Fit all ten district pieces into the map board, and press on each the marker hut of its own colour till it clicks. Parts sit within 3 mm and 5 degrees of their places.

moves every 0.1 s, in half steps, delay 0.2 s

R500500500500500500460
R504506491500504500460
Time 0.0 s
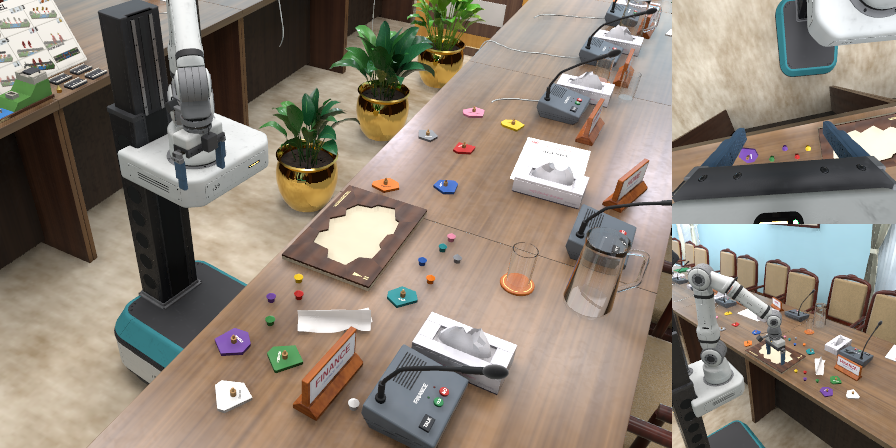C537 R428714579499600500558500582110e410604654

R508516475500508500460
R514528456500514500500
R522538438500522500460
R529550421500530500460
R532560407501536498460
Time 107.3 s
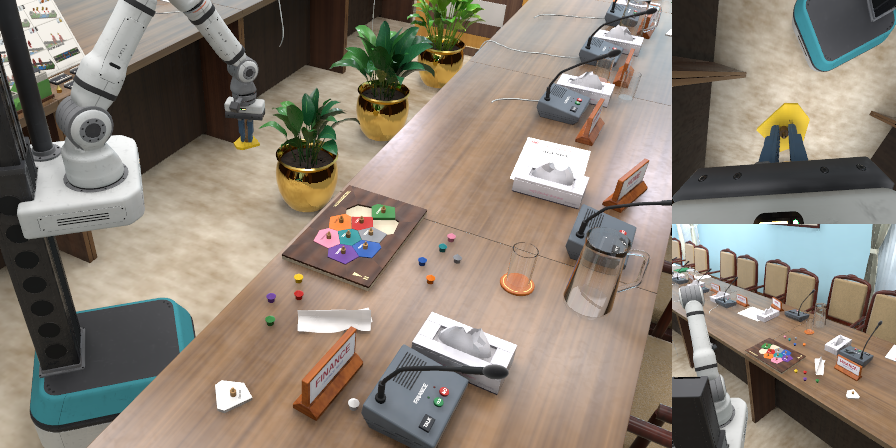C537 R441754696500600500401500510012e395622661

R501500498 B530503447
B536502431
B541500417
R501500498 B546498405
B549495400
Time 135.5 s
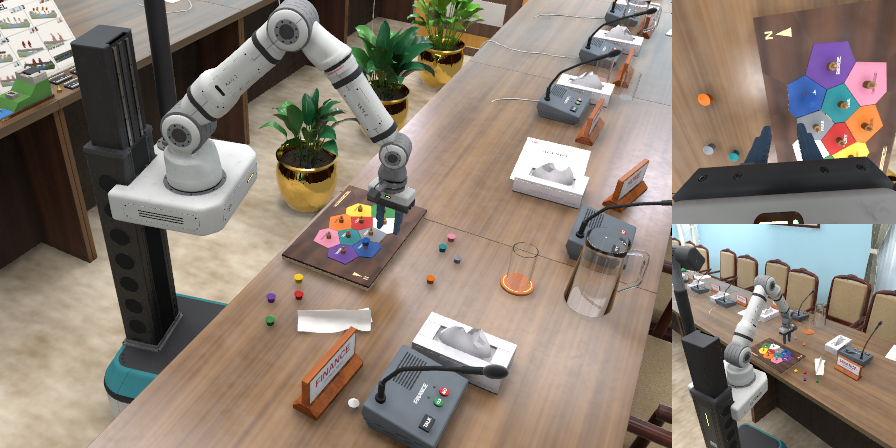C537 R548758594500600500410500543036e485636609

R609510513501470498500
R591524510499474497500
R569536507499480497500
R540540504500486500500
R518538503500490500500
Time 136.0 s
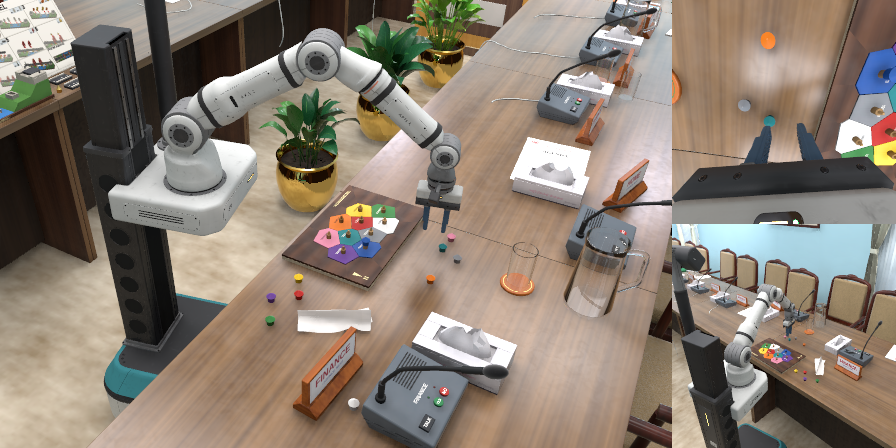C537 R575762598500600500402500518036e500655611

R506528502
R500518500
R498510499
hold
R500500500
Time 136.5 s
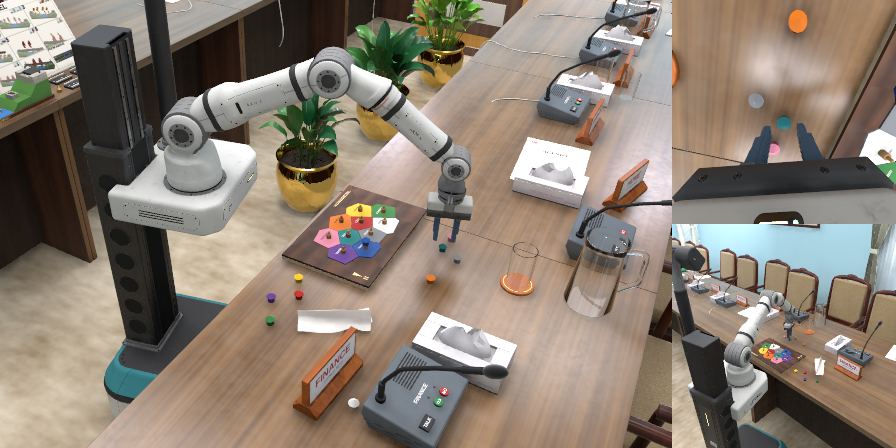C537 R579770598500600500401500512036e503660611

hold
R500500500
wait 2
R500504500
R501510498
R499518497
R498520499
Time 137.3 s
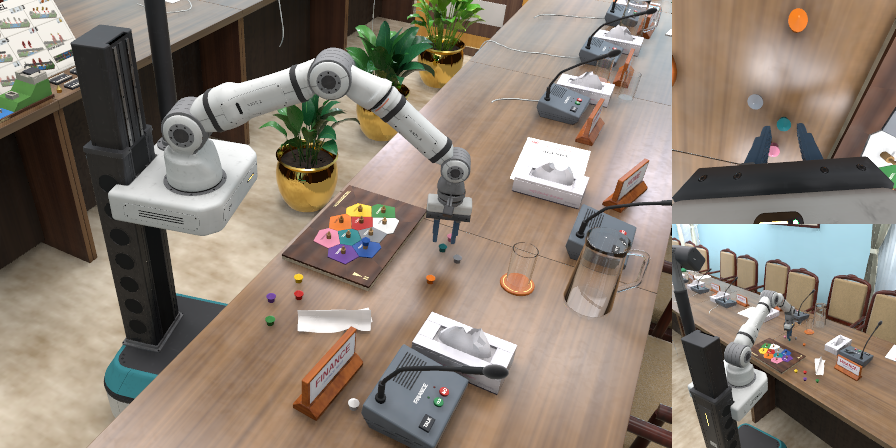C537 R579770598500600500401500512036e503661611

R498520499
R500518500
R500514500
R500508500
hold
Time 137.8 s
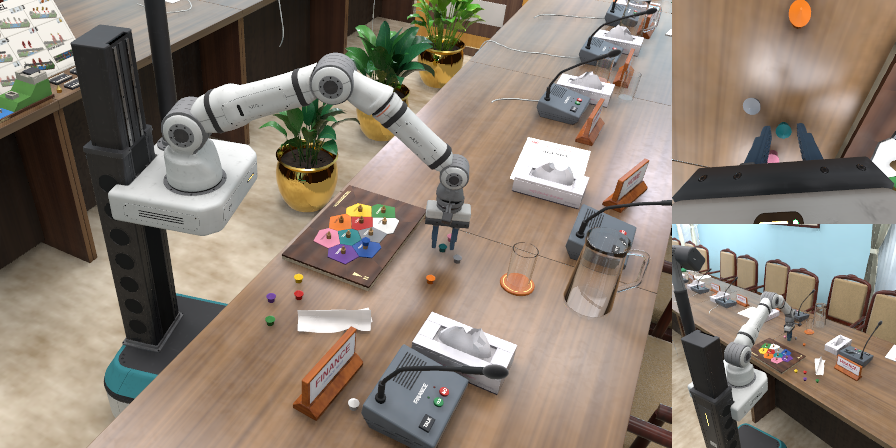C537 R579776598500600500401500512036e504664610

R500500500
R500500500501500498464
hold
R500498500500500500500
hold
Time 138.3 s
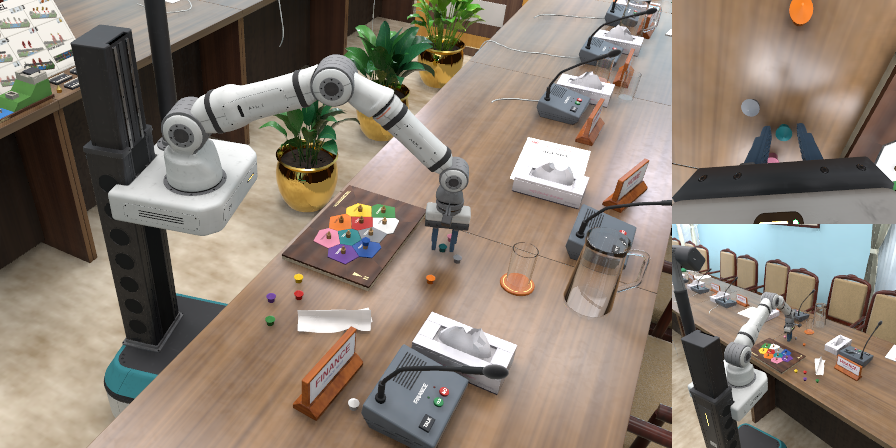C537 R579776598501600500401500512030e504664610

hold
hold
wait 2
R500482500
R497462501
R487438501
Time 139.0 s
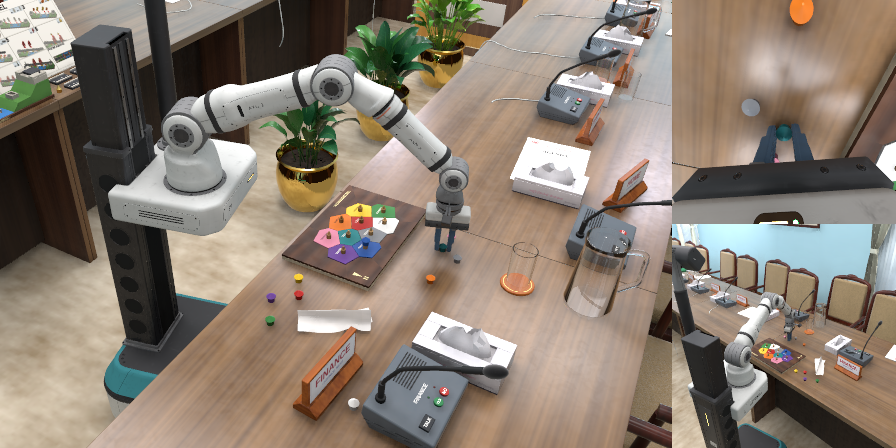C537 R579776598500600500401500512021e504664610

R471430503
R439434505
R407450509
R387470511
R378488512
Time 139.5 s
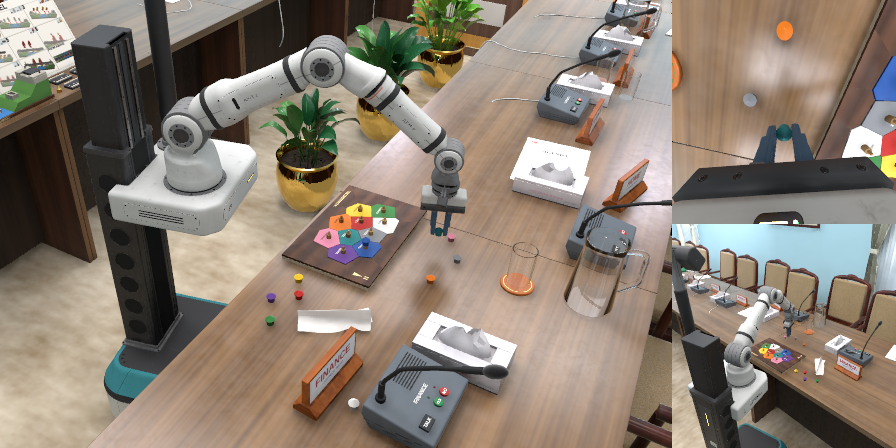C537 R570761599501600500401501512021e494646611

R376498511
R376498511
R380500513499500502500
R387502511
R403506509
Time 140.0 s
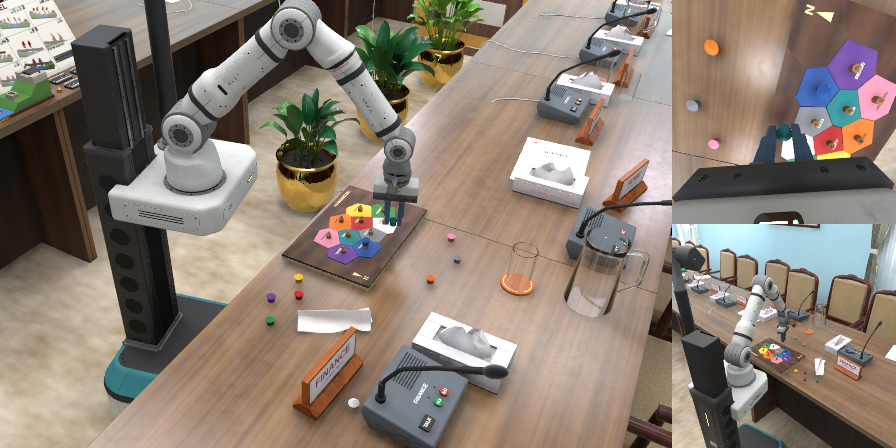C537 R539758601501600500401501512021e478628613

R421510508
R444518505
R466522503
R484520502
R496516500
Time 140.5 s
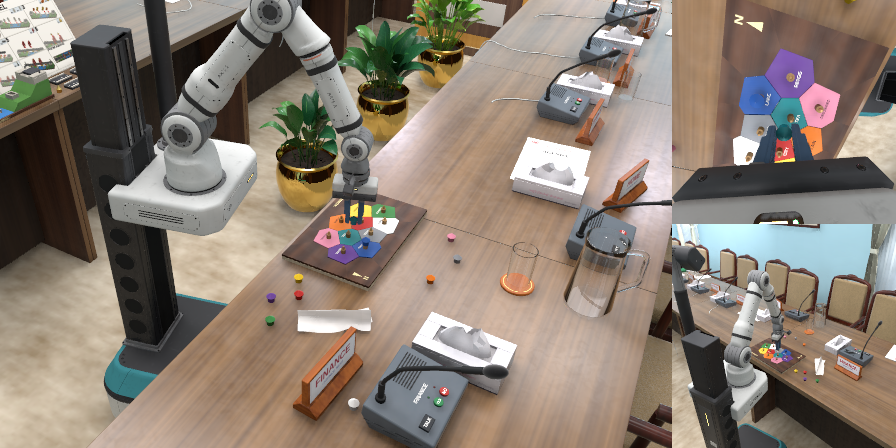C537 R518761603500600500401500512021e471623613

R500510500
hold
R500500500
hold
hold
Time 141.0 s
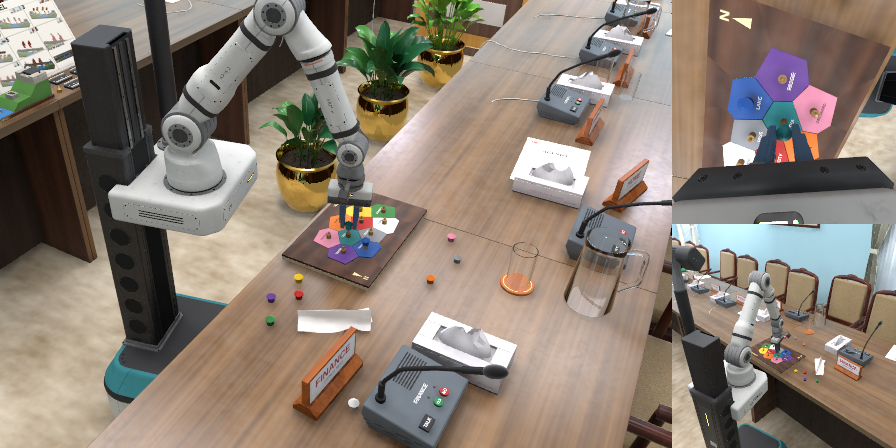C537 R516765603500600500401500512021e473624613

hold
R500500500
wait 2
R500500500
R500502500
R500506500
R500508500
R500510500
R500512500
R498514499
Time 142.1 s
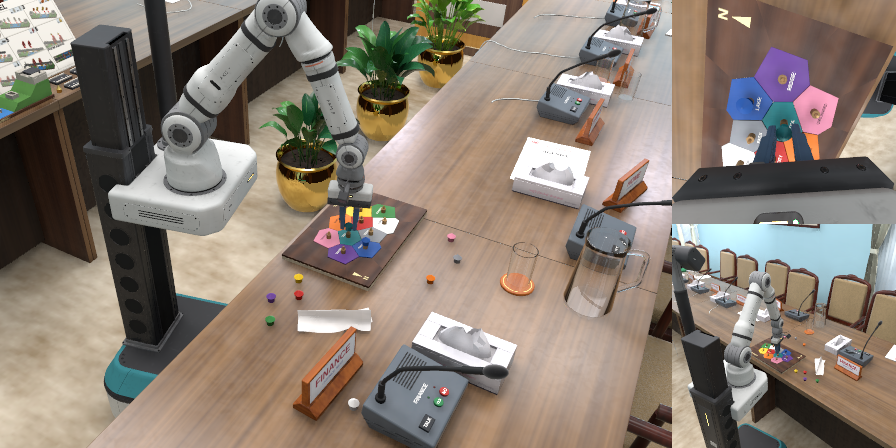C537 R517766603500600500401500512021e474625612

R498514499
R500512500
R500510500
R500510500
hold
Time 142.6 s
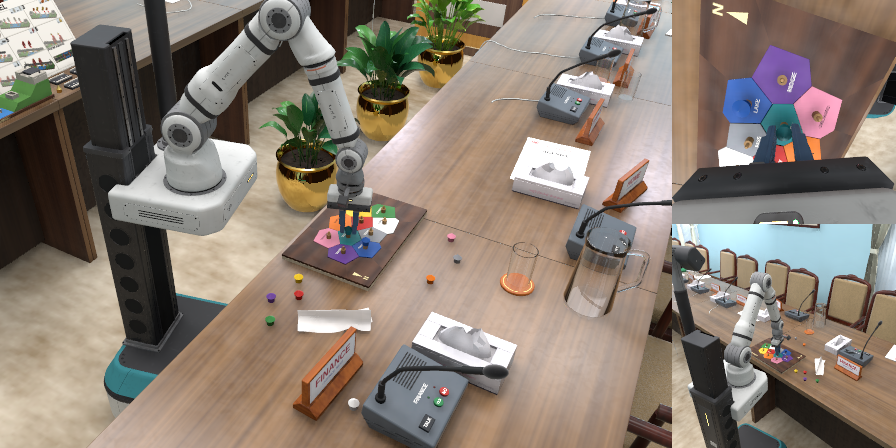C537 R516768603500600500401500512021e476627612

hold
R500504500
R500500500
R500496500
R500494500
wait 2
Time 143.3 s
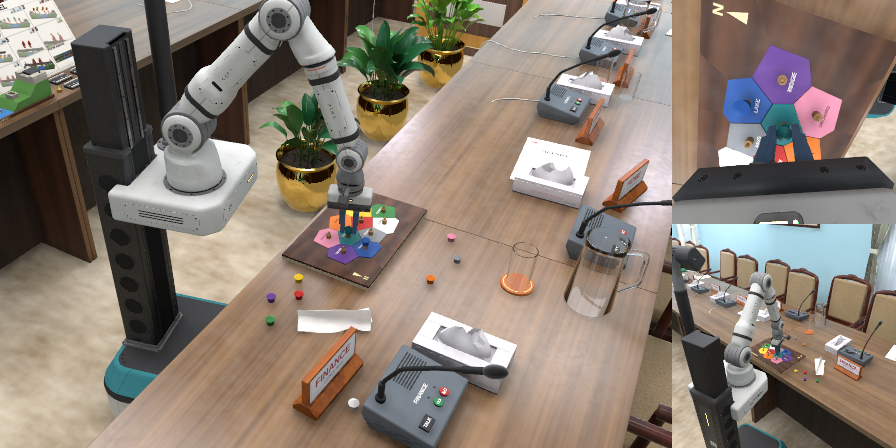C537 R516768603500600500401500512021e475626612

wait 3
R500502500
hold
R500504500
R500502500500500500515
R500502500
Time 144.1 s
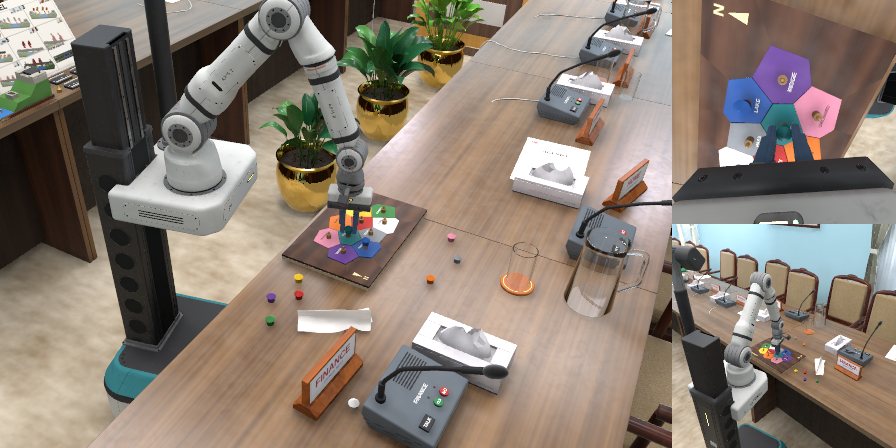C537 R516768603500600500401500512021e476627612

hold
hold
hold
hold
R500482500
R497464497
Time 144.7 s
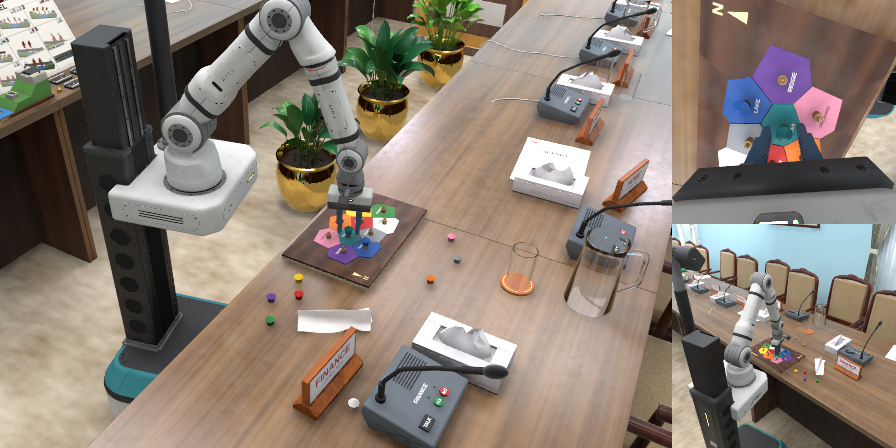C537 R517769603500600500401500512036e476627612

R483456480500504500500
R466458457500506500500
R448470433500508500500
R435484416500510500500
R428496407500510500500
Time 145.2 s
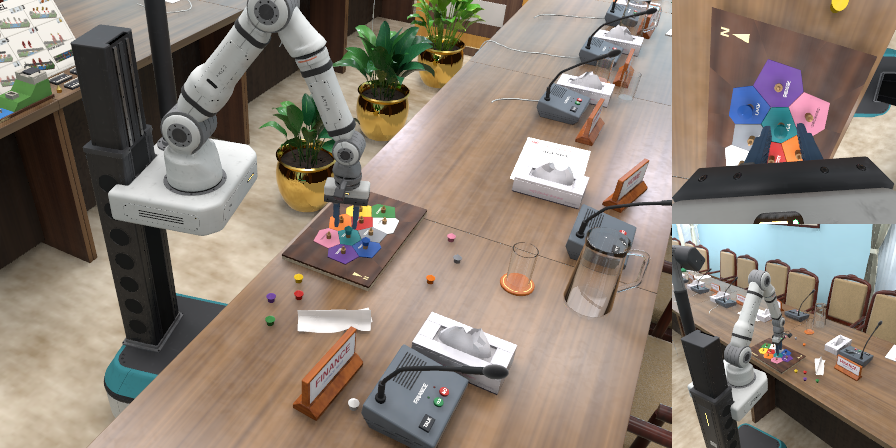C537 R512760597500600500401500515036e466620609

R427500404499512502500
R428504409499512502500
R433512416497510501500
R447524430498508499500
R459536448499506502500
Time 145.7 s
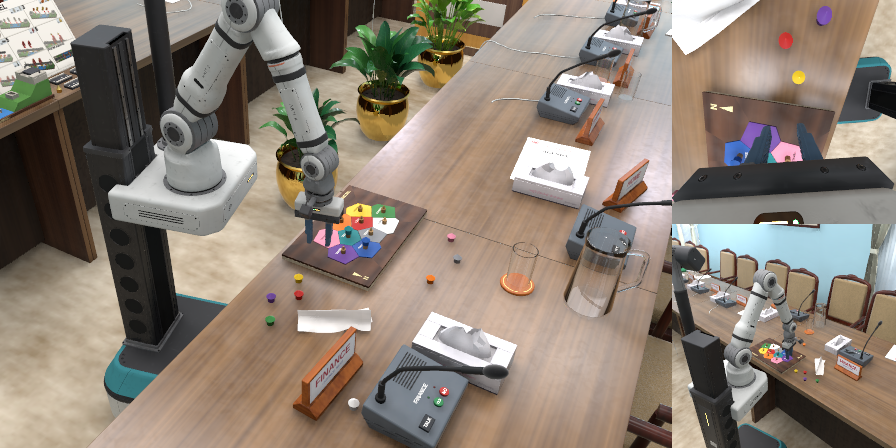C537 R494759573500600501403500525036e457618595

R476542468499504502500
R489538485
R496528494498502499500
R498518499
hold
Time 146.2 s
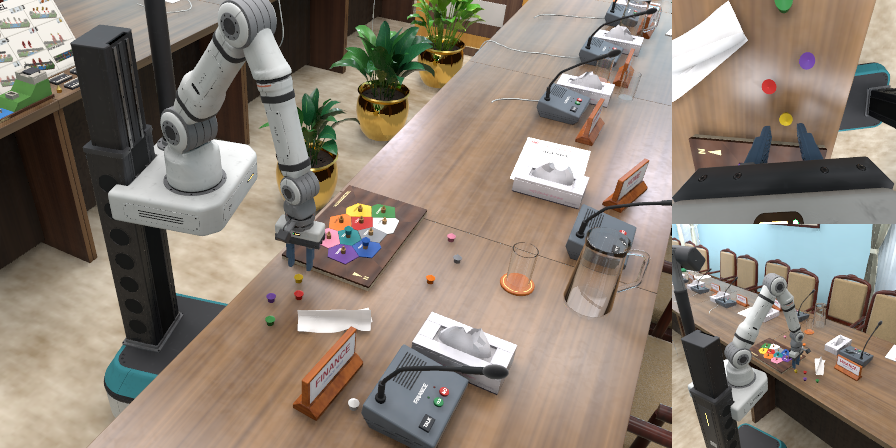C537 R486768563500600500404500529036e459624586

R500504500
hold
hold
hold
hold
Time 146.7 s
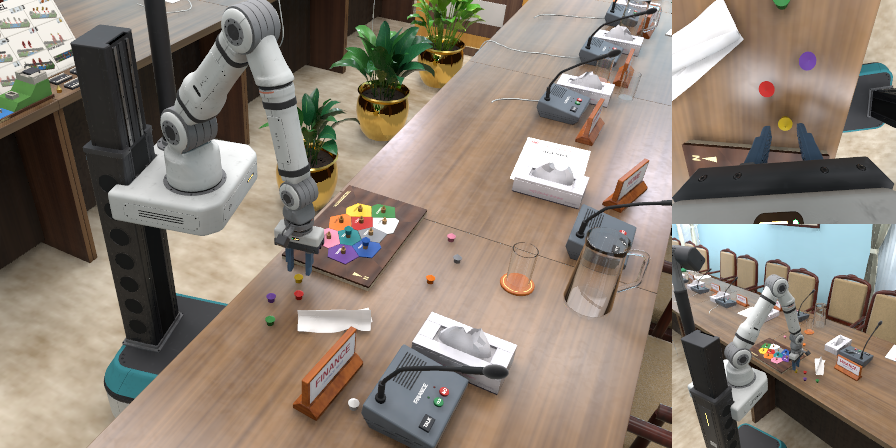C537 R486770563500600500404500529036e460625585

hold
R498504499
R496510498
R496518498
R497522501
R497522501
R498518499
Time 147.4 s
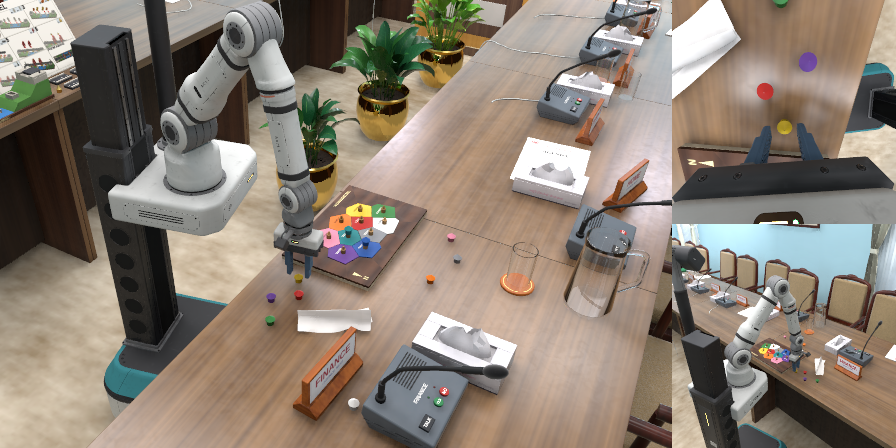C537 R486774563500600500404500529036e462627583

R498514499
R500508500
hold
hold
R500500500500500500464
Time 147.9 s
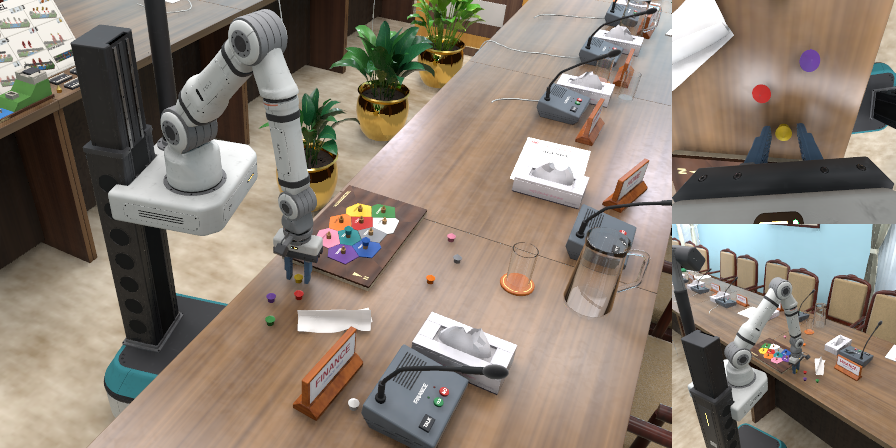C537 R485776563500600500404500529036e464629581

hold
hold
hold
hold
hold
hold
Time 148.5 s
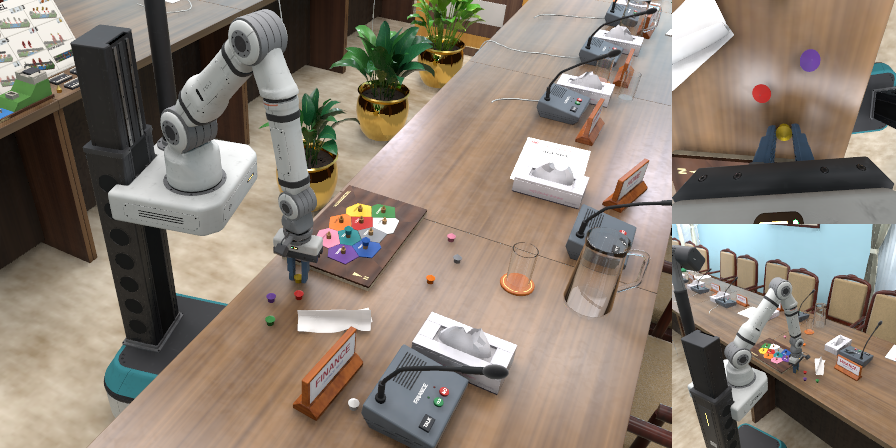C537 R485776563500600500404500529021e464629581

hold
R500482500
R501460503
R506436511
R517426527
R534434558
R550454588
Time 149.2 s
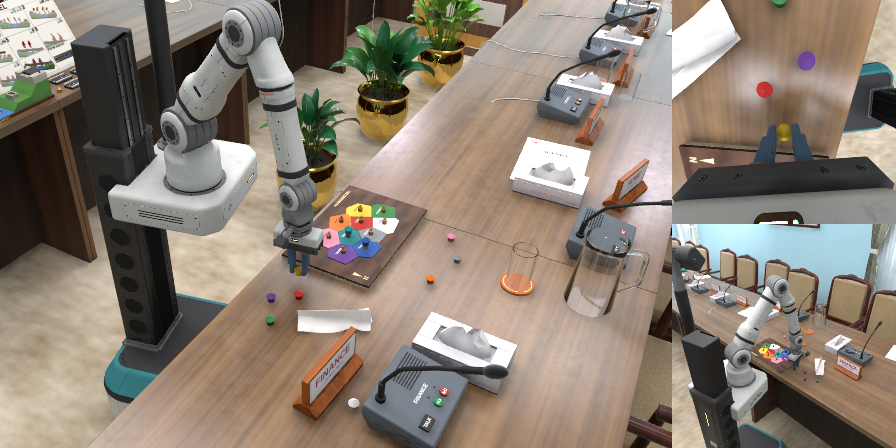C537 R486767565501600499404501530021e458621590

R561476608502500501500
R565492614
R565500614
R565502614
R567500615
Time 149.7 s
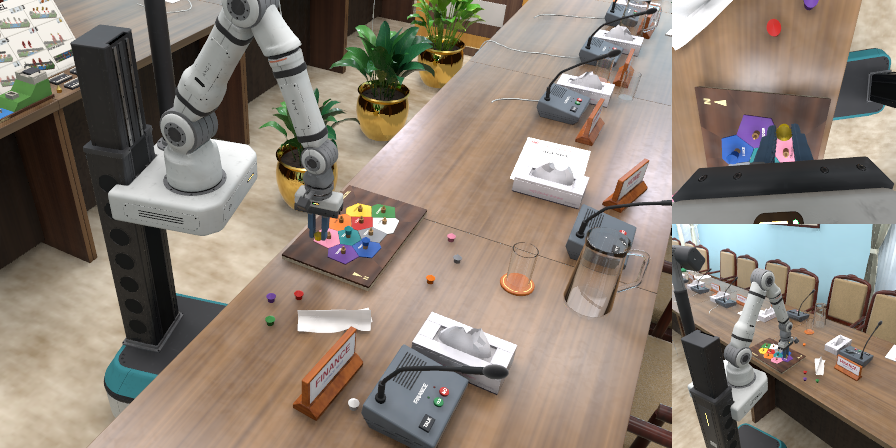C537 R500758589500600499404500530021e461618608

R567500615
R562502611
R558504605
R553508591
R544512575
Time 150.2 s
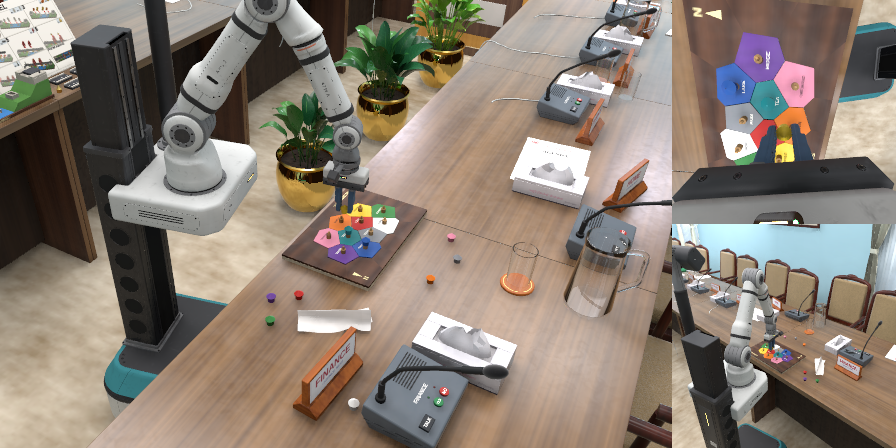C537 R517758619500600499404500530021e469621623

R532520553
R518524534
R508522516
R502516505
R500510500
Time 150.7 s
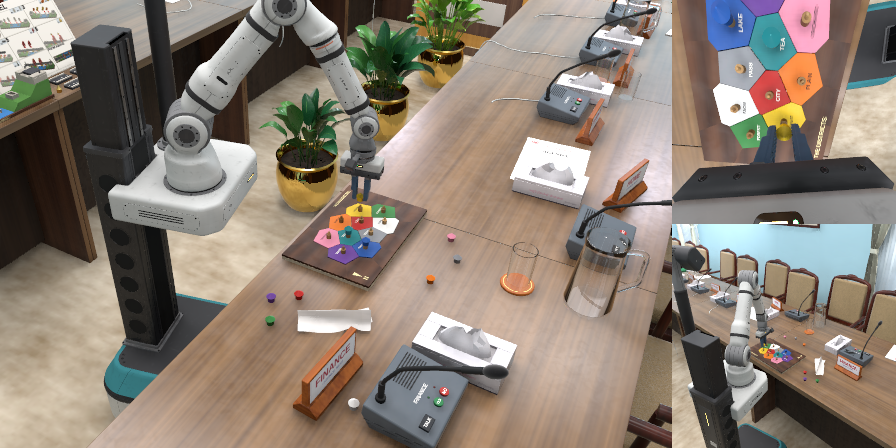C537 R525763634500600500404500529021e476626630

R501506498
hold
R500500500
hold
hold
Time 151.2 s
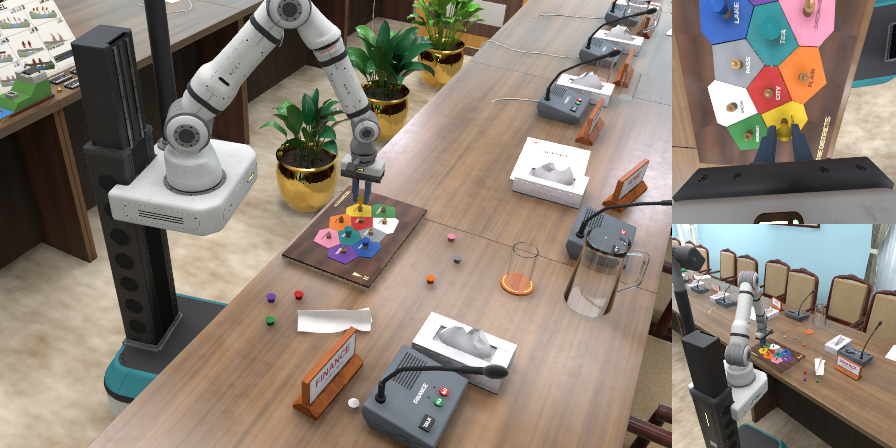C537 R525765634500600500404500530021e477627630

hold
R498500499
R498502499
R498504499
R500504500
R500508500
R500512500
R500514500
R500514500
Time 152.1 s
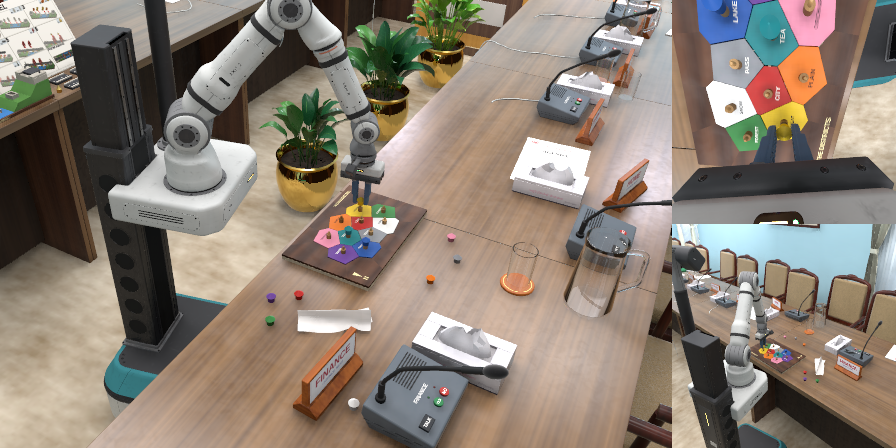C537 R525766634500600500404500530021e478628630

R500512500
R500510500
hold
hold
R500504500
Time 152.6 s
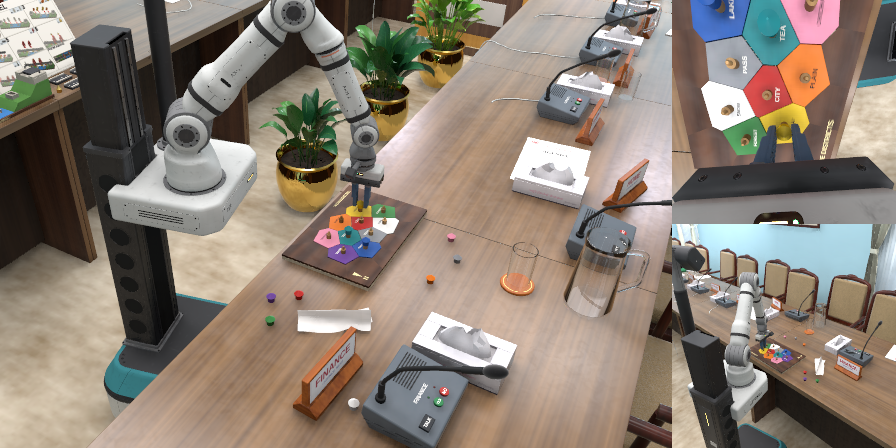C537 R525768634500600500404501530021e480629630

R500498500
R499496502
R499494502
hold
hold
hold
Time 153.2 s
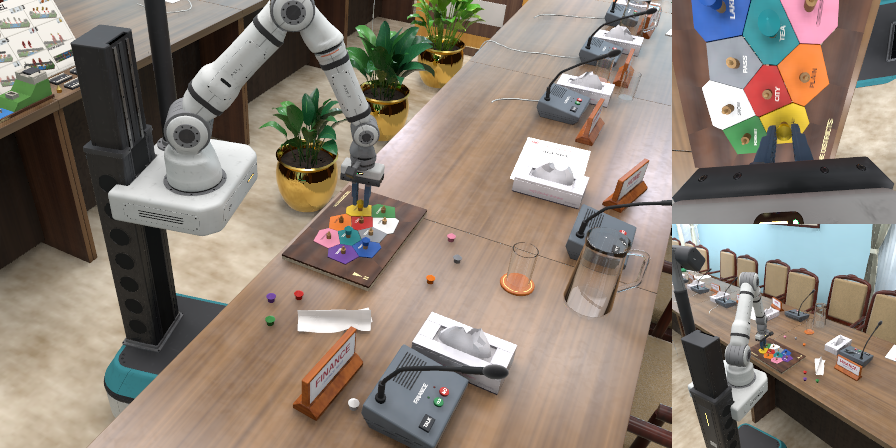C537 R525767634500600500404500530021e479628630

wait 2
R500502500
hold
R500504500
R498502499500500500516
R498502499
hold
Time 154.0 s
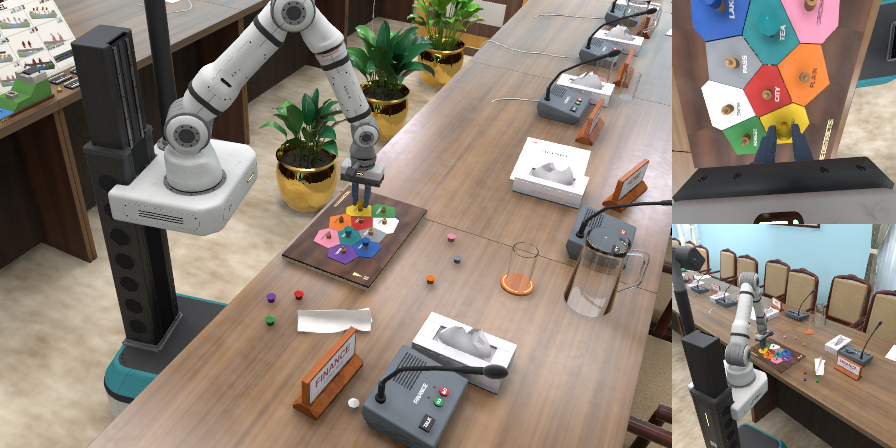C537 R525768634500600500404500530021e479629630

R500500500
hold
hold
R500482500
R505464498500502500500
R526454489500510500500
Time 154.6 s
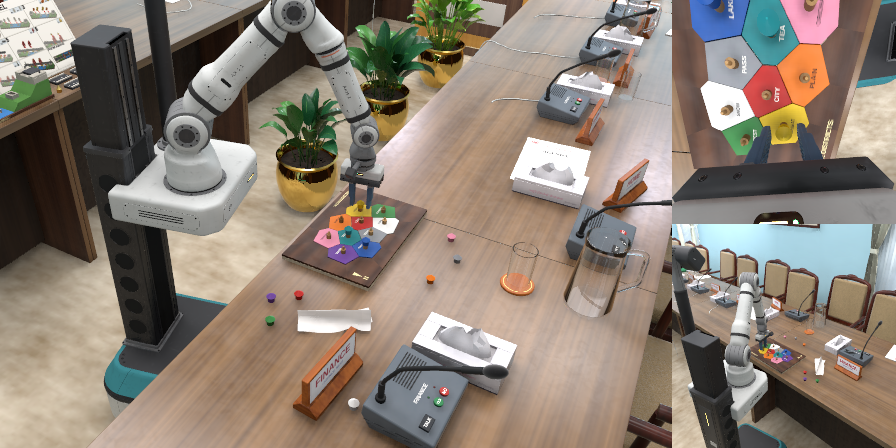C537 R525767634500600500404500530037e479628630

R554458479502518501500
R586474466502524501500
R602488458500530500500
R613496454500534500500
R615500453500536500500
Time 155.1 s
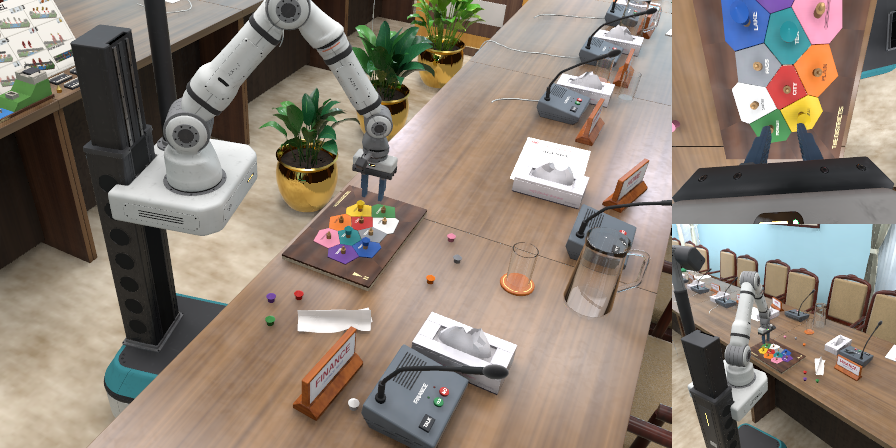C537 R538759629500600501410500543037e481630626

R615500453500538500500
R615502453498538499500
R612504456498536499500
R602512458500532500500
R584524466501526498500
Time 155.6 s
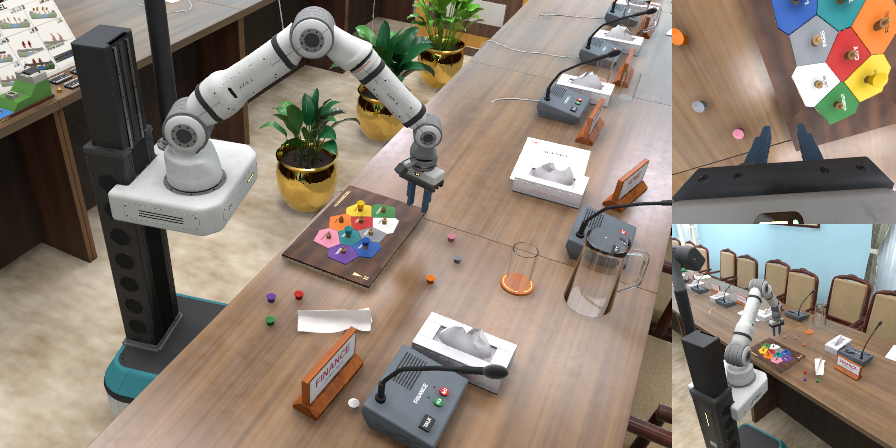C537 R571758616499600500431500573037e496647620

R565536475501520498500
R538540486499516497500
R518538493498510499500
R505528498
R500518500501502498500
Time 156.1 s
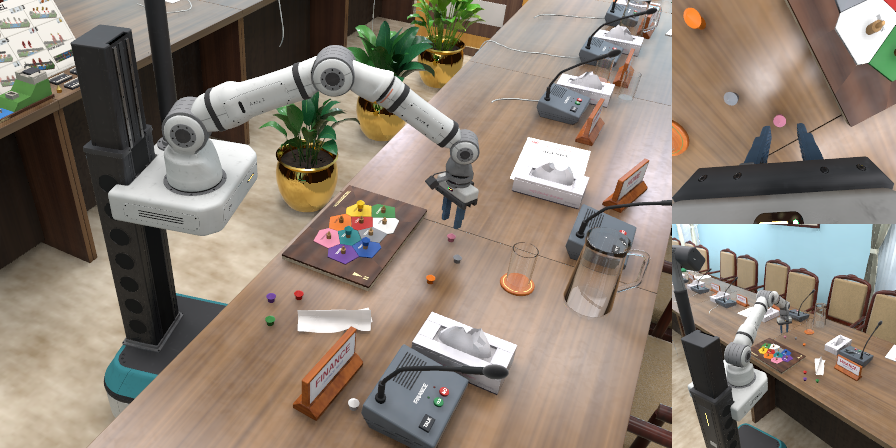C537 R586767610499600500445500584037e505664617

R500508500
R500504500
R500502500
hold
hold
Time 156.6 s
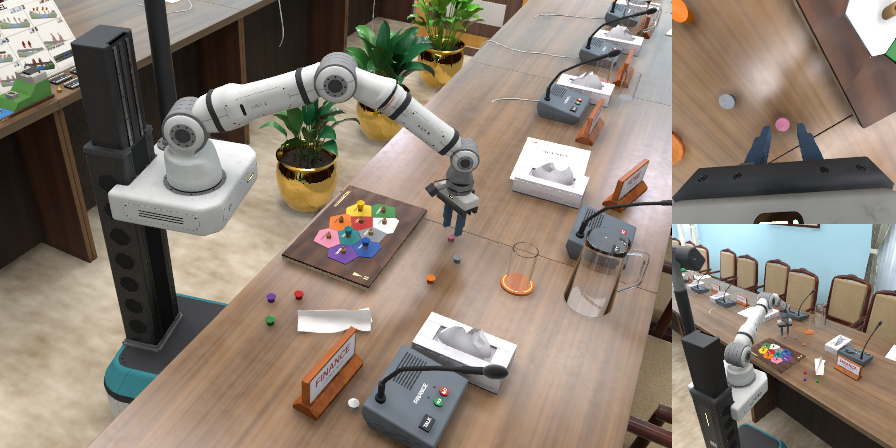C537 R587770610500600500446500584037e506666617

hold
hold
R500504500
R501510498
R500516496
R500520496
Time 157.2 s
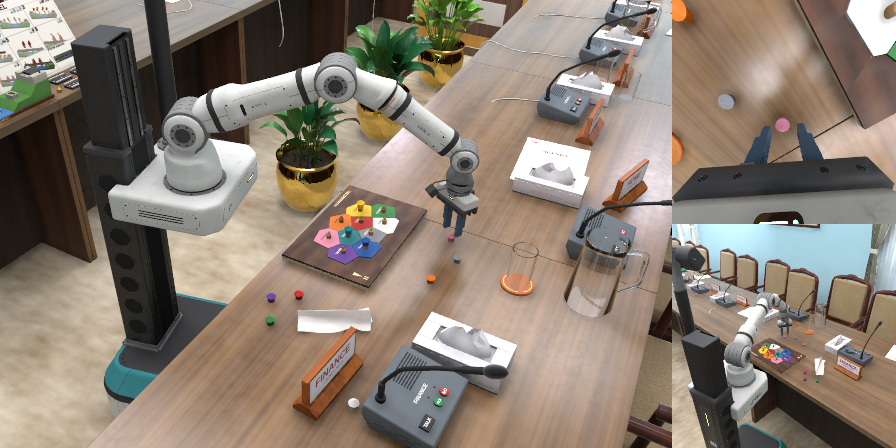C537 R587771610500600500446500584037e506666617

R501520498
R500518500
R500514500
R500508500
hold
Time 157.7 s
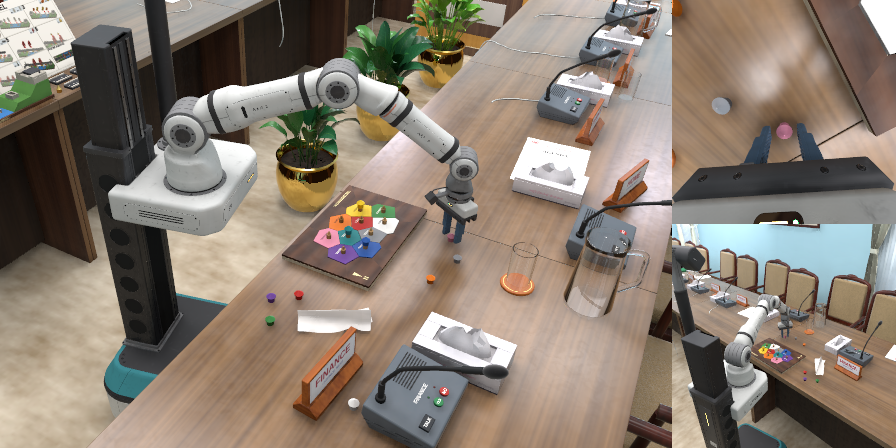C537 R587776609500600500446500584037e507669616

hold
R499498502500500500464
hold
R500500500
hold
hold
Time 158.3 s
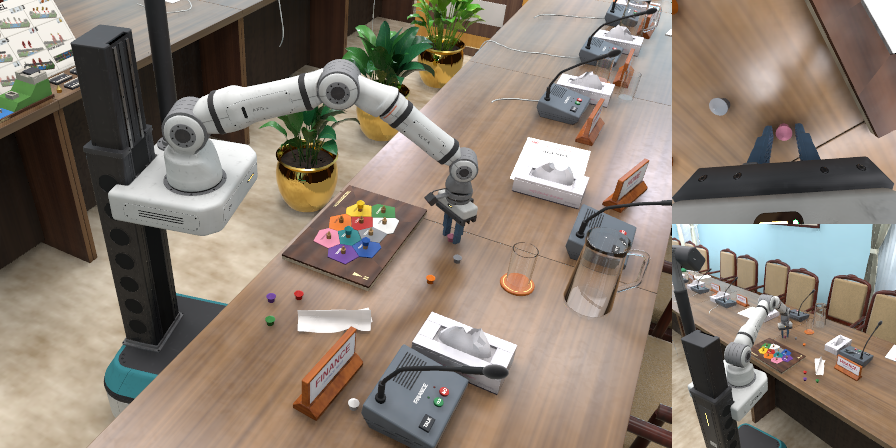C537 R587776609500600500446500584023e507670616

hold
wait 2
R498484499
R498464499
R489442500
R475432498
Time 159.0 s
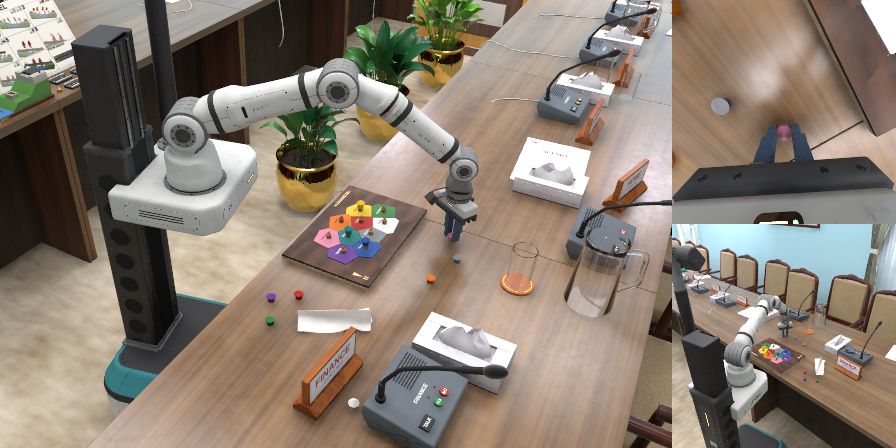C537 R587773609500600500446500584021e506667616

R445434496
R414446494
R393468492
R386486491499500502500
R383498490
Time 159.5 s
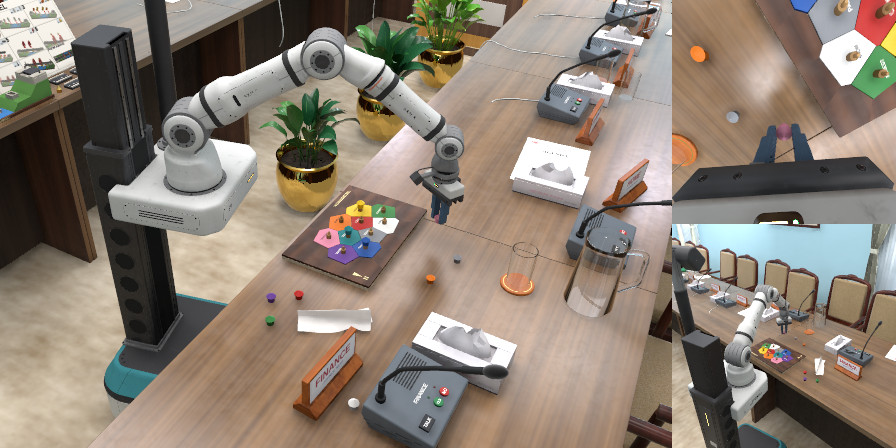C537 R567758607501600500446500584021e495646616

R383500490
R383498490
R383498490
R383498490
R384500493
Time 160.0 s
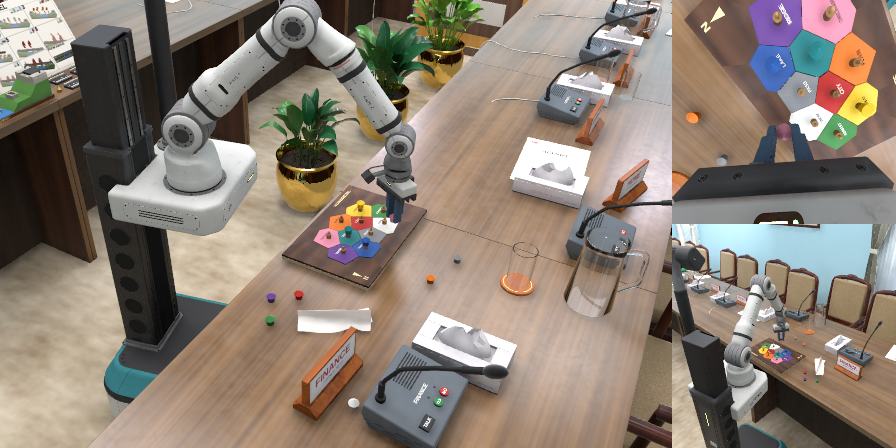C537 R539758605500600500446500584021e479629614

R388500492
R395502491
R408506492
R424512494
R448518495
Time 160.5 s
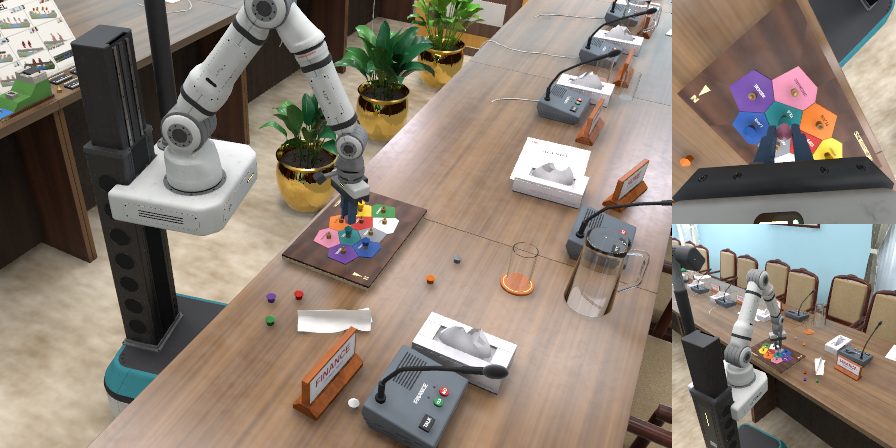C537 R509759602500600500446500584021e466620613

R468522498
R486520498
R496514500
R500508500
hold
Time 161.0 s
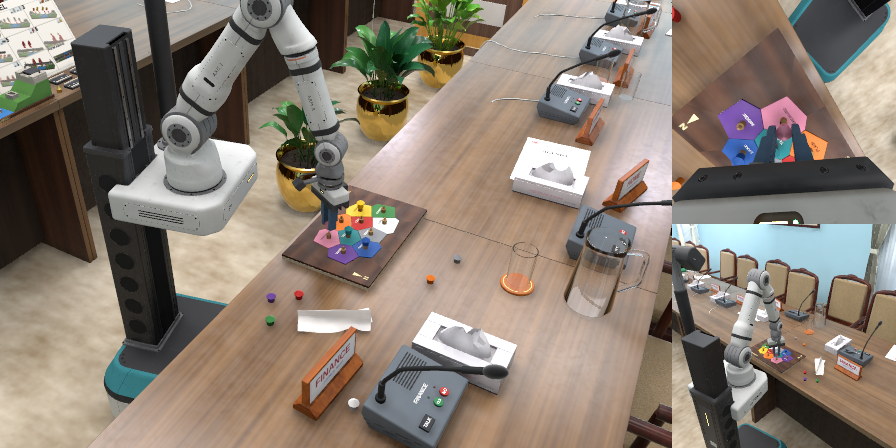C537 R503764602500600500446500584021e467620611

R500502500
hold
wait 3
R500500500
R501502498
R501504498
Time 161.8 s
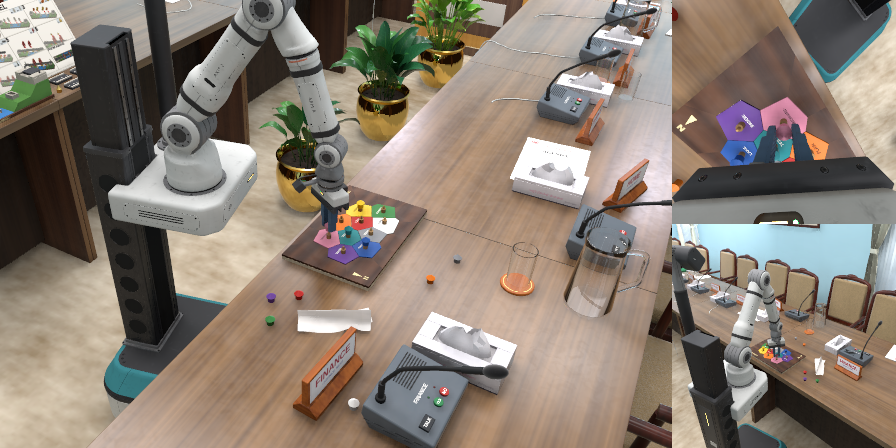C537 R503765602500600500446500584021e468621611

R500506500
R500508500
R500512500
R500514500
R500514500
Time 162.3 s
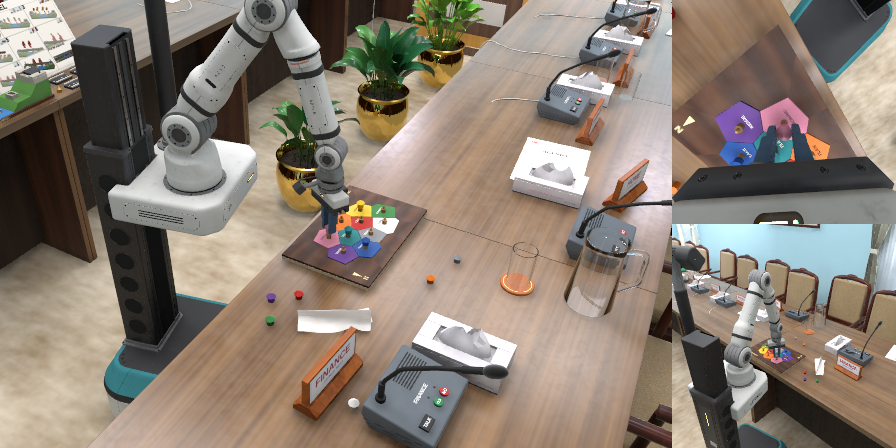C537 R504766602500600500446500584021e469622610

R500512500
R500510500
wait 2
R500504500
R500498500
R500496500
